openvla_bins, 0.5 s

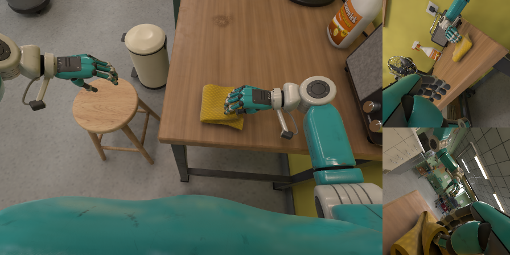R 87 -37 429, -57 25 78, -82 -28 -51, 4, tips 10 22 82, 14 36 83, 2 36 83, -9 36 80, -18 38 72. L -190 -92 410, 27 24 93, -93 32 19, 42, tips 10 -5 82, 14 -57 83, 3 -57 83, -8 -57 80, -18 -58 72. Camera 414, 0 -41 -91

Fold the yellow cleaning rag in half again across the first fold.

122 122 115 127 153 117 1 128 134 127 128 124 127 128 124 128 128 124 128 128 124 128 128 128 128 128 128 128 170 128 128 128 128 128 128 128 128 128 128 128 128 128 128 128
